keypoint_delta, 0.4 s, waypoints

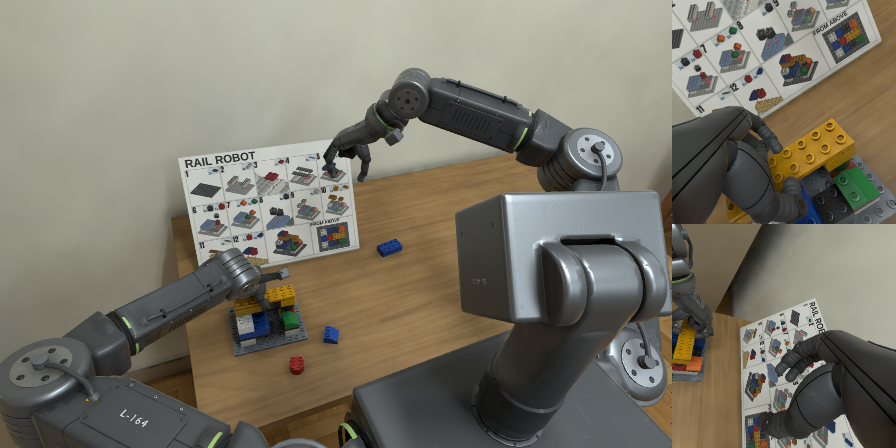R 43 454 696, 0 100 0, -95 0 30, 41, tips 13 13 105, 20 66 105, 5 67 105, -8 34 55, -18 33 50. L -121 698 576, 25 97 -1, 28 -8 -96, 16, tips 14 -19 90, 14 -59 91, 5 -38 53, -8 -36 47, -18 -35 43. Base. Camera 789, 3 64 76, 100 -4 0

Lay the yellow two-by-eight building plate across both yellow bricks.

R500500500504500499495500502t500500500i499500500m500500500r500500500l500500500 L499502500496501513504499485t500498499i500502499m500500500r500500500l500500500
